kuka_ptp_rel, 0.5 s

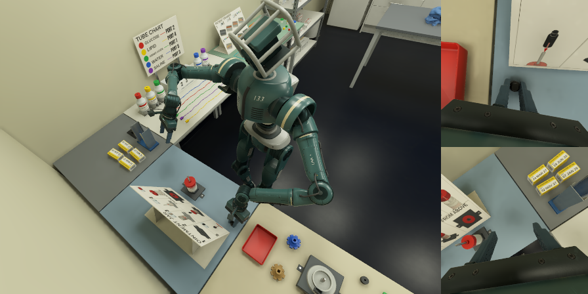R joints 86 56 -81 117 -114 87 68, 493 -239 256, 44 -7 -89, -13 -99 1, 75. L joints 52 56 -82 106 -139 63 66, 472 268 22, 40 4 -92, 9 -100 -1, 19. Torso joints 493. Base. Camera 664 555 1060, -33 -53 -78, -78 62 -8

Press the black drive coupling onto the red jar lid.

L: PTP_REL {A1 2.22, A2 0.68, A3 1.39, A4 3.06, A5 2.47, A6 3.54, A7 -0.81}
L: GRIP(0.0)
